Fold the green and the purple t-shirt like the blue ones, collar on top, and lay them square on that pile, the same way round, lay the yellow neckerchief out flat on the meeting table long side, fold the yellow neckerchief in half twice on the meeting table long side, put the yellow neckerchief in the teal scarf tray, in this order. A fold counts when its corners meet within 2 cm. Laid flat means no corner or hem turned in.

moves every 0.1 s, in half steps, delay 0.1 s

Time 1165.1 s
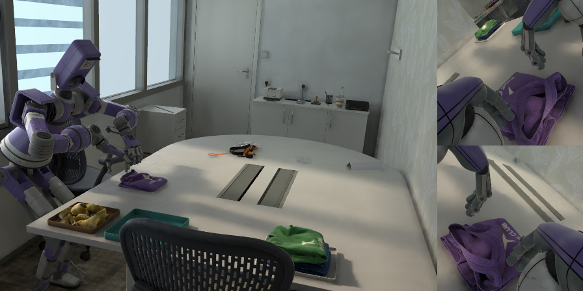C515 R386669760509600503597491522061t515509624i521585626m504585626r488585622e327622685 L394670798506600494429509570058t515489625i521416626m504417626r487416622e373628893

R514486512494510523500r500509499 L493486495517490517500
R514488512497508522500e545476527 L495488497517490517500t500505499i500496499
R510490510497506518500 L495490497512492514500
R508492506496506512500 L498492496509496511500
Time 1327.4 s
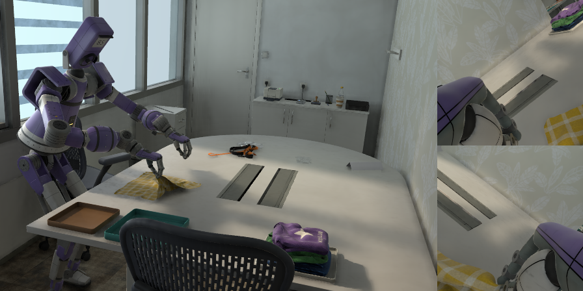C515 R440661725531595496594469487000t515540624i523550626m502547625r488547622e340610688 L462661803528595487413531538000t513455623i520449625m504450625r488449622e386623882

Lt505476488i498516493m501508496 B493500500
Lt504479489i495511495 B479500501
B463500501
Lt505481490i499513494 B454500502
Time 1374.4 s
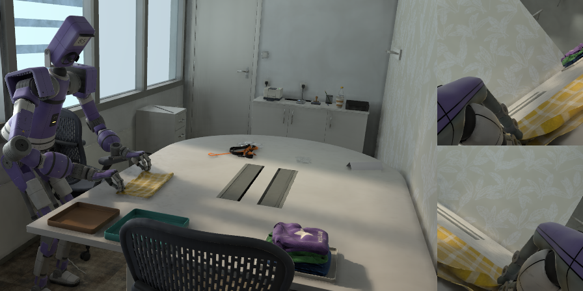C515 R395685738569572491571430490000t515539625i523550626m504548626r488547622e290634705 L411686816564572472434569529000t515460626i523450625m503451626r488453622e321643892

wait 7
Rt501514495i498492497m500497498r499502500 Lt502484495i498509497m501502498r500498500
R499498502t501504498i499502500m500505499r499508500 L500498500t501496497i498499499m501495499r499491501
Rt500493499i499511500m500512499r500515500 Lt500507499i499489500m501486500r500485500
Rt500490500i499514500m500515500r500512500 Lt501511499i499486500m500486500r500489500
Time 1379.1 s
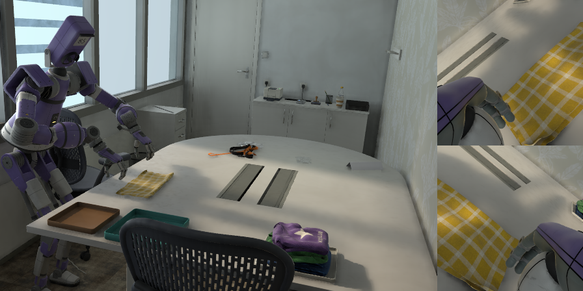C515 R387670739500600501599500488052t515513624i521580625m504580625r487581622e305611691 L405670820498600499409499541053t515487625i521419626m504419625r487419622e353619902

R516516502502510528500e549498520 L513518492512490525500
R513520499503508524500 L510520493511492523500
R510524500501506516500 L509522494508494516500
R506532499500504510500 L507530497504496508500
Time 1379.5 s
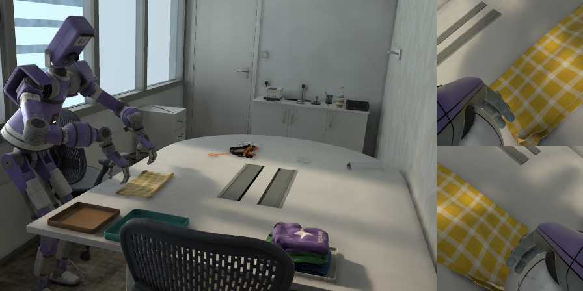C515 R390674739482598504597518482052t515513624i521580625m504580625r487581622e315611695 L406674818482598506408481535053t515487625i521419626m504419625r487419622e360621893

R504540498 L504538498
R503542500 L502540497
R503536500 L501536498
R502522497 L502522501
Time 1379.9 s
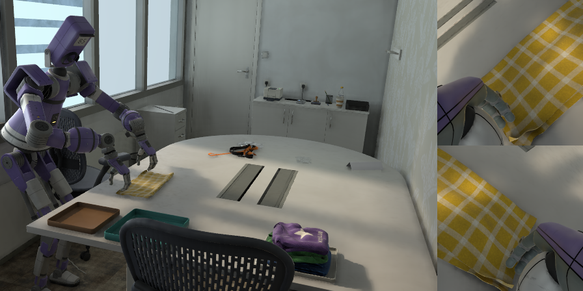C515 R391683739477597505595523481052t515513624i521580625m504580625r487581622e317615698 L407683817478597507409477533053t515487625i521419626m504419625r487419622e360624889

L502508501
hold
hold
R499500502
R496502502 L496502502
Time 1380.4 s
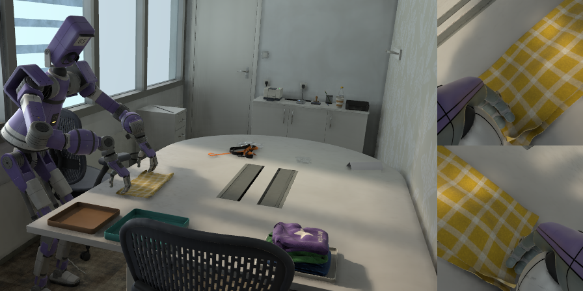C515 R391685739478597505595523480052t515513624i521580625m504580625r487581622e317616699 L408684818479597507408477533053t515487625i521419626m504419625r487419622e359625889

R493502503 L492504501
R489502505 L489504502
R487502505 L485504504
R485502504 L484502506
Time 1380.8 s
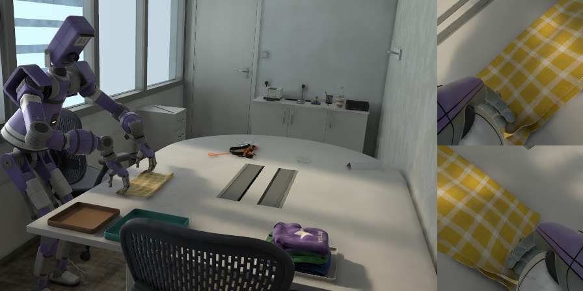C515 R389685740478597505595523481052t515513624i521580625m504580625r487581622e316616699 L406685818479597507408477533053t515487625i521419626m504419625r487419622e359625890

R485502504 L482502504
R485502504 L482502504
R486502502 L484502506
R488502504 L485504504
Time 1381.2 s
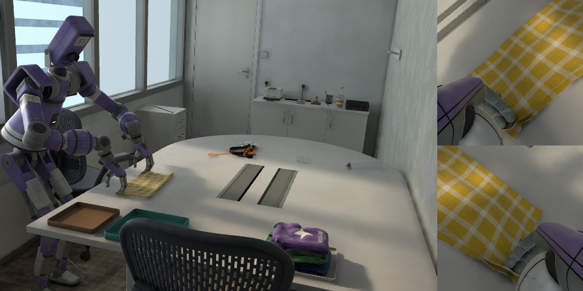C515 R386686741478597505595523480052t515513624i521580625m504580625r487581622e314617698 L402686819479597507408477533053t515487625i521419626m504419625r487419622e357625892

R488506504 L486506502
R490508503 L490506503
R493506503 L493506503
R496504502
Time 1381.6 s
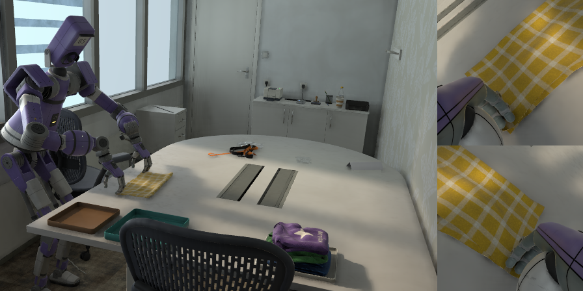C515 R384687741478597505595523480052t515513624i521580625m504580625r487581622e313617697 L399687820479597507408477533053t515487625i521419626m504419625r487419622e355626893

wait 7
Ri500501501
hold
hold
Ri501501500 Li500500499
hold
hold
Ri500502500
Li500500501
hold
hold
hold
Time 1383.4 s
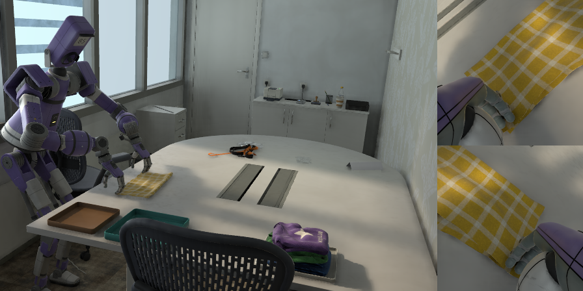C515 R383687742478597505596522480053t515513624i521581625m504580625r487581622e312617697 L399687820479597507408478533053t515487625i521420626m504419625r487419622e355626893

hold
hold
hold
Ri500502499
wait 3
Ri500501501
hold
R500500500t500503500i500498501m500497500r500497500 L500500500t500497500i500503500m500503500r500503500
R498494499t500505500i500495500m500495500r500495500 L497494500t500495500i500505500m500505500r500505500
R498486499t500505500m500495500r500495500 L497486500t500495500i500505500m500505500r500505500
R500476500t500504500i500495500m500495500r500495500e503484492 L497476500t500495500i500505500m500505500r500505500
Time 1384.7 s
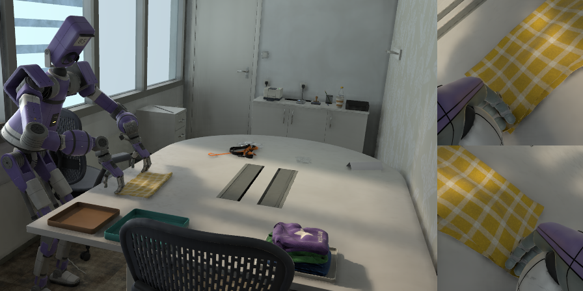C515 R383686741478597505595522480046t515516624i521577625m504577625r487577622e312617697 L399686820479597507408477533046t515484625i521423626m504423625r487423622e355626894

R499472502500498500500t500504500i500495500m500496500r500496500 L499472502t500496500i500504500m500504500r500504500
R497472500500492497500t500504500 L499470502500508497500t500499500i500501500m501500500r500504500
R496472499501486496500t500502500i500499500r500495500 L499472502498516496500t500496499i500503499m500501499r500506500
R496472502501480496500t500507499i500496499m500498499r500494500 L500472503498520496500t500498500i500501500m500501500r500501500
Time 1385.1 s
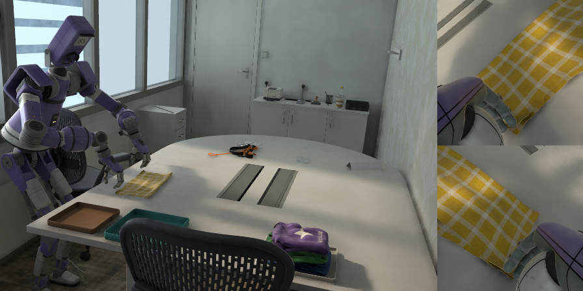C515 R383680741479598503597521484036t515521624i521572625m504572625r487572622e312614695 L398680820480598508409479537038t515480625i521427626m504427625r487428622e355623895

R495474507500474493500t500501500i500499500m500499500r500501500 L503474507496524495500t500496500i500503500r500503500
R495476507501472491500t500505499i500497500m500498500 L503476510495528494500t501491499i500505500m500503500r500497500e500468527
R494476505500474493500t500498501i500502501m500501501 L505476511495528494500t500501500i500499500m500501500r500498500
R495476504500474493500 L508476513495526494500t500503500
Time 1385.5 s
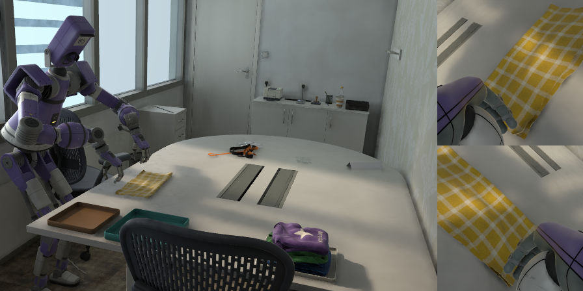C515 R382675742484599501599516501031t515524624i521570625m504571625r487571622e309611692 L399675822485599508416483552030t515475624i521431625m504429625r487430622e356618900

R494478505500472493500i500502500 L511476515495526494500i500497500
R493478507503472492500t500499500 L513478516495528494500m500499500
R493480507503474492500 L513480516496526495500
R495484507500478493500 L510484514496520495500
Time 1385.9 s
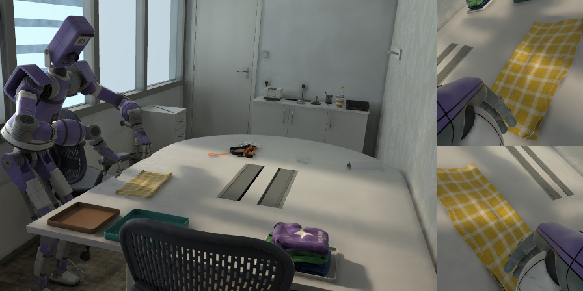C515 R381669744491600498597510524035t515522625i521572625m504572626r487572622e306607689 L402669825493600507430490571034t515478624i521428625m504428625r487428622e355612906

R497488505501484496500 L506488512498516496500
R498494503501492498500 L503494507498510499500
hold
R500500500
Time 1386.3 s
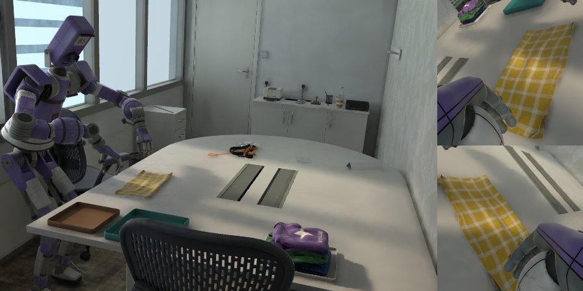C515 R380667745494600498594507533035t515522625i521572625m504572626r487572622e305605688 L403667827495600506437493577034t515478624i521428625m504428625r487428622e354608908

hold
B501500500
B510501500
B525503500
B539505499
